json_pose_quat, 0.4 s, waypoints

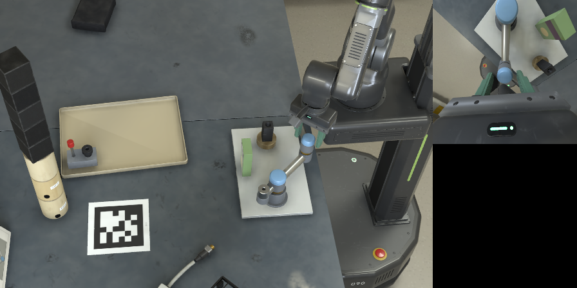R 240 192 915, 0 0 -100, 77 -64 0, 52. Base. Camera 616 1306 2353, -7 -61 -79, -99 10 1
{"arm": {"position": [0.240, 0.192, 0.915], "rotation": [0.000, -0.906, -0.424, 0.001], "gripper": 0.052}, "base": [0.000, 0.000, 0.000]}

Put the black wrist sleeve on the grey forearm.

{"arm": {"position": [0.274, 0.185, 0.946], "rotation": [0.001, -0.906, -0.422, 0.000], "gripper": 0.048}}
